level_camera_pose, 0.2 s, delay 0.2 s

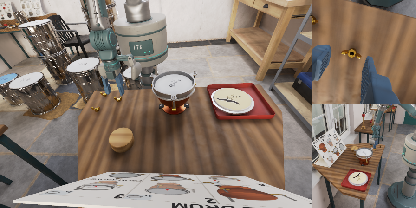R -216 415 576, 0 100 0, 99 0 -14, 54. Base. Camera 476, -7 66 75, 99 10 0
R446604394500600500599500486054 B500500500

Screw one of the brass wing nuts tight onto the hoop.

R446608394500600500599500486054
